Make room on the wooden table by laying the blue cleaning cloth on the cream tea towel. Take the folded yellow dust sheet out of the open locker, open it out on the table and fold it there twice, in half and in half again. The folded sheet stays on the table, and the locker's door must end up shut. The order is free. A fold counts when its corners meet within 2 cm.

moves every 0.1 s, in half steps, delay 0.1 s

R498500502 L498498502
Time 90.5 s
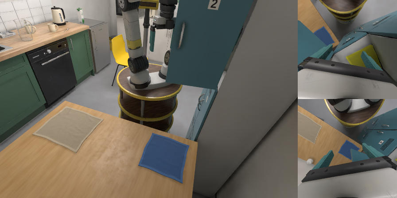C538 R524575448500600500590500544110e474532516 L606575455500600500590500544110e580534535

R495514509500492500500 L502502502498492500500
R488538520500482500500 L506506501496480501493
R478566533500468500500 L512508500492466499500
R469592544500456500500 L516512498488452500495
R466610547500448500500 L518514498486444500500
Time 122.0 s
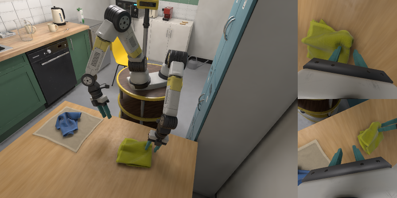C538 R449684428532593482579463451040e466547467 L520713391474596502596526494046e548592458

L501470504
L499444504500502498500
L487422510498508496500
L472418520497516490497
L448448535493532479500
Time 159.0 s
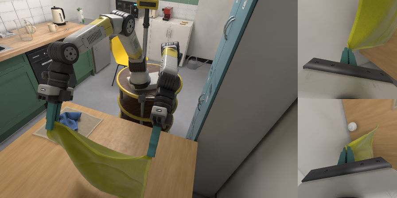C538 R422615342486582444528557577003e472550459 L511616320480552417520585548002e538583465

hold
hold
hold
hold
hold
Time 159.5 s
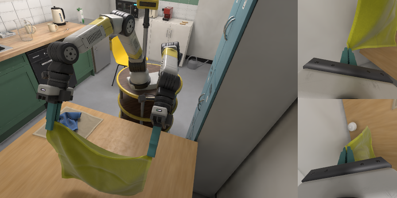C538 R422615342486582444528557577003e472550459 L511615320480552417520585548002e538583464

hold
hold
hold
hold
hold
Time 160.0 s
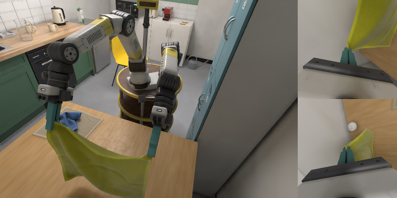C538 R422615342486582444528557577003e472550459 L511615320480552417520585548002e538583464

hold
hold
hold
hold
hold
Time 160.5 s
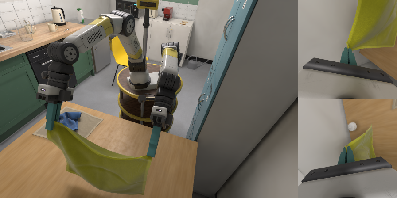C538 R422615342486582444528557577003e472550459 L511615320480552417520585548002e538583464

hold
R505516522502500498500 L507516521504500499500
R509536541506500497500e509492509 L513536541508500497500
R513552557508500497500 L516550559512500496500
R517564566512500496500 L519562568516500496500
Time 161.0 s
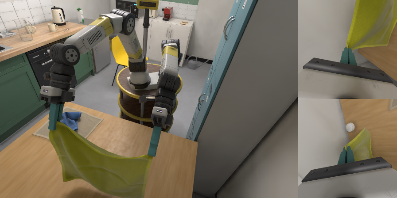C538 R423621348487583446529555579003e473548463 L513621325480555419521583551002e538575469

R518570574516500496500 L520570574520500495500
R520574578518500496500 L520574580522500495500
R521576582518500496500 L523578582523500493500
R523578584518500496500 L523580584525500493500
R523576586518500496500 L523580584528500494500
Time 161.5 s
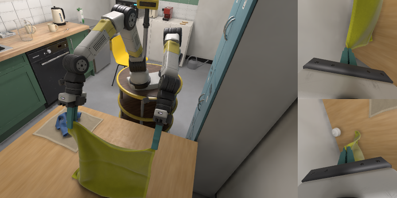C538 R427639366490590457530544585003e473545467 L518639343483568429525573564002e539566476

R523576584519500494500 L521576584526500495500
R521576584519500494500 L521576584525500493500
R521578584520500495500 L523578584525500493500
R523576584518500496500 L523578584525500493500
R521576584518500496500 L523576586526500495500
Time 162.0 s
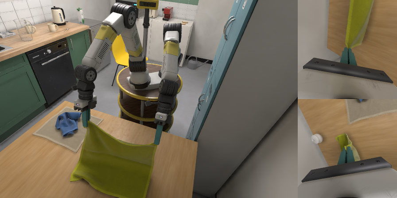C538 R433661388494596473532528591003e473544469 L523661366487584447529555579002e539562480

R521576586520500495500 L521576586526500495500
R521576584520500495500 L521576584525500493500
R523576582518500496500e500520468 L521578584525500493500
R521574582518500496500 L523574582525500493500
R520566574516500496500 L522568574522500495500
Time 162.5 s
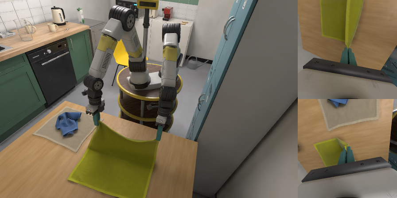C538 R439682410498599489532511594003e472546465 L528682388492594467531533589002e537563480

R517560566514500496500 L517560566520500495500
R516554560512500496500 L516554560518498496500e484522486
R515552555512500496500 L513552555516500496500
R515550553512500496500 L513552553514500496500
R513550553510500497500 L515550553514500496500
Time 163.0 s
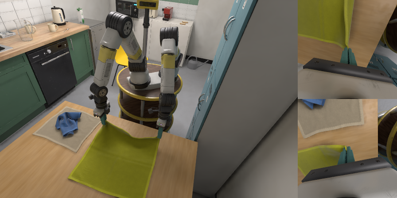C538 R443699428501600502532498595003e468552457 L533699405496599485532516593002e535567476

R513550553510500497500 L513550553516500496500
R513550551510500499500 L513550553516500496500
R512544547510500499500 L512544547512500496500
R511534539508500499519 L511534539508500499520
R506514530 L509516527506500499500
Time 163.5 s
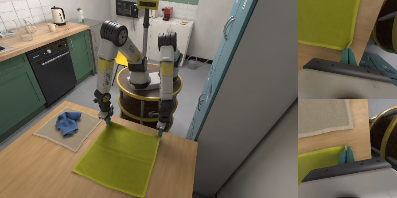C538 R446713441503599511532489594003e463561449 L536713419500600497532503595002e533573472

R501498520502500500540 L510498515502500500540
R496490515502500498540 L509488511500500500540
R496490513500500500522 L509490511500500500540
R497492508 L507494507500500500540
R501492504498498500500 L504492503
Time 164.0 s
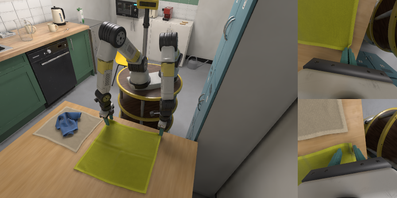C538 R446714446504599513532486594044e462561450 L539714423500600499532501595008e535572472

R500476498492494501500 L510474501500494500500
R499456492486490504496 L518456498500490500500
R501448490482490504500 L522448497500488500500
R501452492482490502500 L518454498502490500500
R499472496490494501500 L510472501500494500500
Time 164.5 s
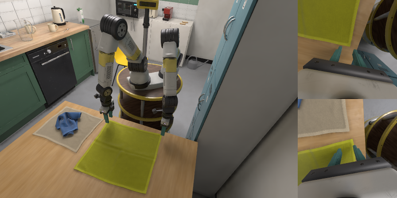C538 R446706444501600504527496596044e462553459 L542706423500600499526501596042e536567476

R500490500 L504490501500498500497
hold
hold
hold
hold
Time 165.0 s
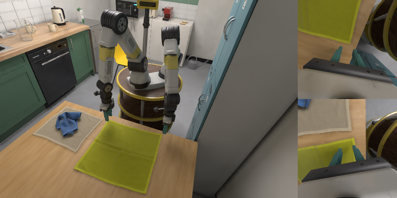C538 R446703444500600500524500597040e462550463 L543703422500600500524500597039e537566477

L500498502
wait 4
L500500502
hold
hold
L500498502
hold
R501502504 L498500502
R497516510 L490514501500502500500
R492532517498502500496 L480532501500504500497
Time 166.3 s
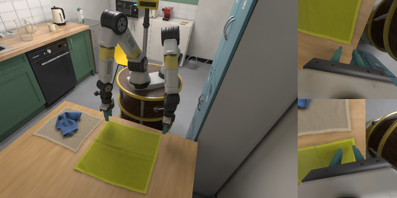C538 R446703444500600500524500597040e462550463 L543703422500600500524500597039e536566477

R486544520498504500500 L472544500498504498500
R487550522500506500500 L468548500498504500500
R492544517 L478542501500504500500
R497534508 L492534501
R499524504 L498526502
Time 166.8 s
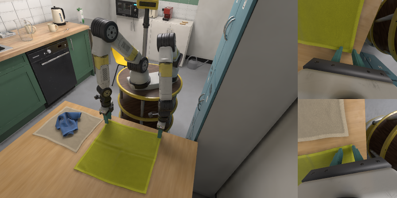C538 R443716448501600500527500596036e449561458 L536716422501600500528500596036e532575472

R500518502 L500518502
hold
R500500502498500500490 L500500502498500500490
R500502500500500500490 L500500500498500500490
R500502498500500500490 L500500498500500500490
